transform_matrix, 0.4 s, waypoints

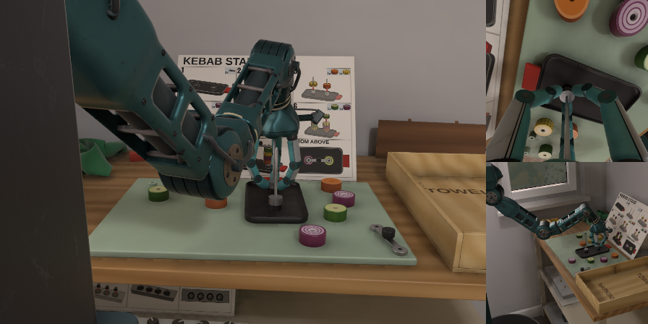R 609 -203 45, 0 0 -100, -99 14 0, 20, tips 0 -18 152, 16 9 152, -16 9 152. Camera -232 -166 331, 96 3 -28, 3 -100 0
matrix: -0.142 -0.990 0.002 0.609 -0.990 0.142 0.000 -0.203 -0.001 -0.002 -1.000 0.045; gripper: 0.020; thumb: 0.000 -0.018 0.152; index: 0.016 0.009 0.152; middle: -0.016 0.009 0.152

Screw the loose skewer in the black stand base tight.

matrix: -0.140 -0.990 0.000 0.609 -0.990 0.140 0.000 -0.203 0.000 0.000 -1.000 0.046; gripper: 0.027; thumb: 0.000 -0.022 0.152; index: 0.019 0.011 0.152; middle: -0.019 0.011 0.151
